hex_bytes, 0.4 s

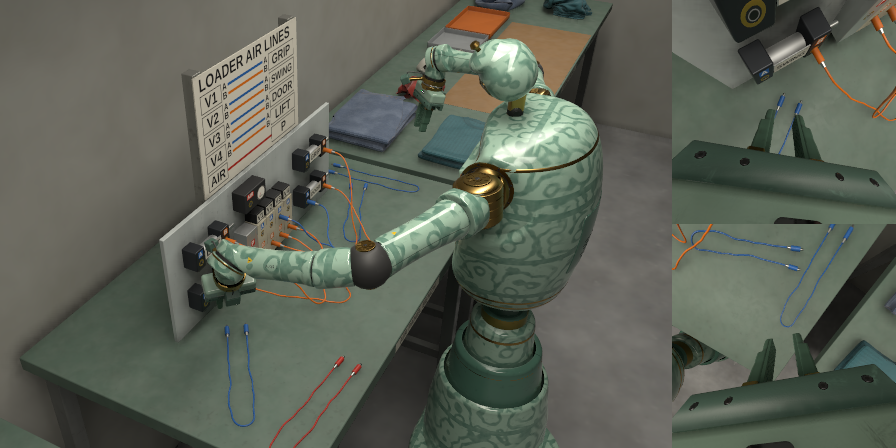R 264 1009 1985, -20 98 -7, -32 0 95, 26. L -236 1099 1278, -15 89 43, 94 -1 33, 26. Base. Camera 1234, 1 57 82, 100 -1 0

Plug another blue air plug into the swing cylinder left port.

800800800800800800C4683B7F4876800800800BD5800800800
